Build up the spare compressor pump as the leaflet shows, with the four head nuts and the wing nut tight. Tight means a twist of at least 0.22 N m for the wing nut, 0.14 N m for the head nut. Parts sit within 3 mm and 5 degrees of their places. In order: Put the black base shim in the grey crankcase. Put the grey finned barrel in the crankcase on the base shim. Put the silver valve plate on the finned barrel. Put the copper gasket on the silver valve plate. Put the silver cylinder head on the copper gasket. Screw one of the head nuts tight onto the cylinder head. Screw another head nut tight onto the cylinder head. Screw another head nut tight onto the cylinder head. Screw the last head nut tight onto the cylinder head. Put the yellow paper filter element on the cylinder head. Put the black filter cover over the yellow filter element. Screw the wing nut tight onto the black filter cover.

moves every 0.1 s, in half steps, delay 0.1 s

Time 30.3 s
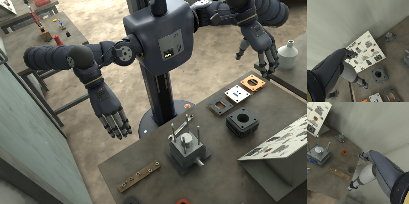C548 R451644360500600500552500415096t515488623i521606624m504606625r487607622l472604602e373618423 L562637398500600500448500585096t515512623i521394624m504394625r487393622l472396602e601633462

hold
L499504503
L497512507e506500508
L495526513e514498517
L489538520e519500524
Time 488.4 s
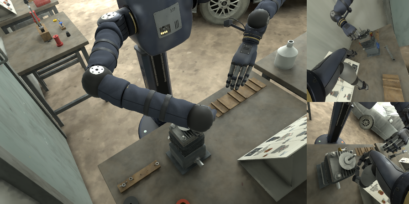C548 R515676367500600499524501597007t517532605i521563608m507545570r490541563l479540557e443612373 L555666416486598487550518585096t515514622i521391623m504391624r487391621l472393600e621623507

Rt491503500i506496500
Rt497504500i502495500
Rt502506500i497493499
Rt505507499i495492498
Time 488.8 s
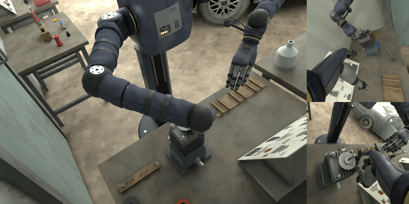C548 R515676367500600499524501597001t508535605i528558608m507545570r490541563l479540557e443612373 L555666416486598487550518585096t515514622i521391623m504391624r487391621l472393600e621623507

Rt505505499
Rt505504498
Rt506504497i497496497
Rt506504497
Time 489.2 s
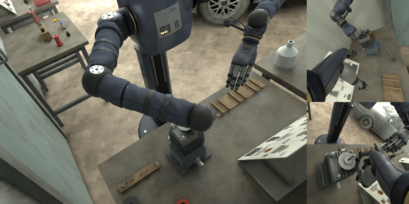C548 R515676367500600499524501597000t510536606i526556609m507545570r490541563l479540557e443612373 L555666416486598487550518585096t515514622i521391623m504391624r487391621l472393600e621623507

Rt506505497i496496497
Rt506505497i496496497
Rt506505497i496496497
Rt505505497i497495497
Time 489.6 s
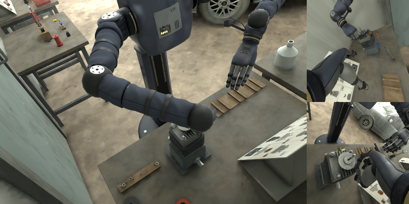C548 R515676367500600499524501597001t515535606i521558609m507545570r490541563l479540557e443612373 L555666416486598487550518585096t515514622i521391623m504391624r487391621l472393600e621623507

Rt505505497
Rt502499500i499501500
Rt502498500i500504500
Rt501497500i499505500
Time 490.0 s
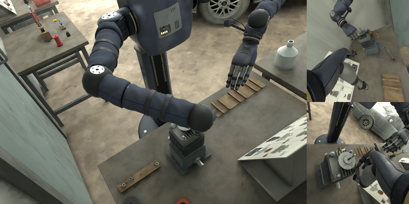C548 R515676367500600499524501597002t519534606i518559608m507545570r490541563l479540557e443612373 L555666416486598487550518585096t515514622i521391623m504391624r487391621l472393600e621623507

Rt499498500i502504500
Rt494500500i506501500
Rt490501500i510498500
Rt490502500i509496500
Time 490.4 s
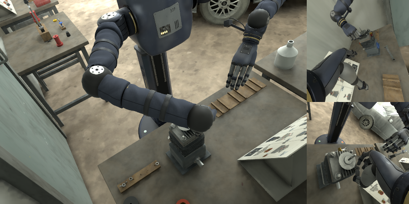C548 R515676367500600499524501597006t515532606i522563609m507545570r490541563l479540557e443612373 L555666416486598487550518585096t515514622i521391623m504391624r487391621l472393600e621623507

Rt494503500i504495499
Rt500505499i499494498
Rt504507499i495492498
Rt505507498i495493498
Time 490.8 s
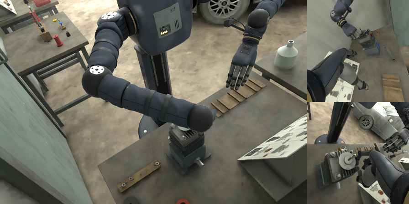C548 R515676367500600499524501597000t509536605i528556607m507545570r490541563l479540557e443612373 L555666416486598487550518585096t515514622i521391623m504391624r487391621l472393600e621623507

Rt505504499
Rt506504498i497496498
Ri497496497
Rt506505497i496496497
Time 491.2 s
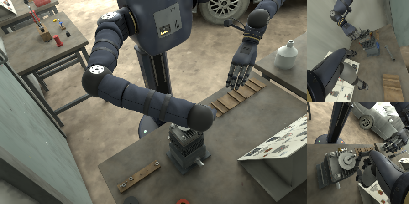C548 R515676367500600499524501597000t511536606i525556609m507545570r490541563l479540557e443612373 L555666416486598487550518585096t515514622i521391623m504391624r487391621l472393600e621623507

Rt506505497i496496497
Rt506505497
Rt505505497i497495497
Rt505505497
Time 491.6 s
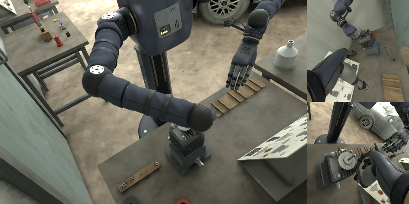C548 R515676367500600499524501597001t516535606i521558609m507545570r490541563l479540557e443612373 L555666416486598487550518585096t515514622i521391623m504391624r487391621l472393600e621623507

hold
Rt502499499i499503499
Rt502497499i499505499
Rt500497500i500505500
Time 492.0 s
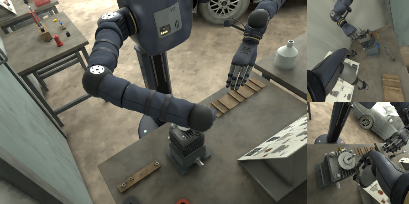C548 R515676367500600499524501597003t519534605i518559608m507545570r490541563l479540557e443612373 L555666416486598487550518585096t515514622i521391623m504391624r487391621l472393600e621623507

Rt496499500i504503500
R500500500t491501500i508499500
Rt490502500i510496500
Rt492503500
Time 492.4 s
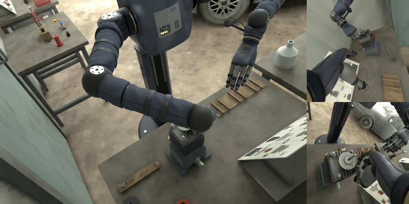C548 R515676367500600499524501597006t512533605i524562608m507545570r490541563l479540557e443612373 L555666416486598487550518585096t515514622i521391623m504391624r487391621l472393600e621623507

Rt498504500i501495500
Rt503506499i497493498
Rt505507499i495492498
Rt505505499
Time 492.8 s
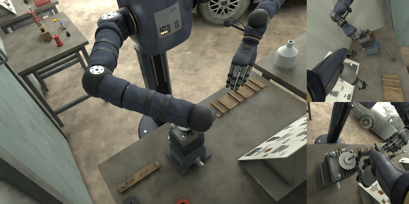C548 R515676367500600499524501597000t509537605i527555607m507545570r490541563l479540557e443613373 L555666416486598487550518585096t515514622i521391623m504391624r487391621l472393600e621623507

Ri497496498
Rt506504497i497496497
Rt506504497i496496497
Rt507504497i496496497
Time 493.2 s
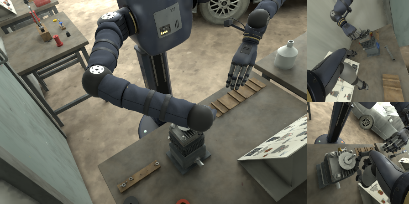C548 R515676367500600499524501597000t511536606i525556608m507545570r490541563l479540557e443612373 L555666416486598487550518585096t515514622i521391623m504391624r487391621l472393600e621623507

Rt506505497i496496497
Rt506505497i497495497
Rt505505497i497495497
hold
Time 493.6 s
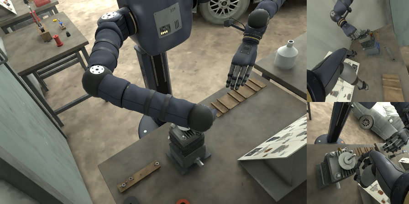C548 R515676367500600499524501597001t516535606i520558608m507545570r490541563l479540557e443612373 L555666416486598487550518585096t515514622i521391623m504391624r487391621l472393600e621623507

Rt502499500i499501500
Rt502498500i499504500
Rt502497500i500505500
Rt498498500i503504500
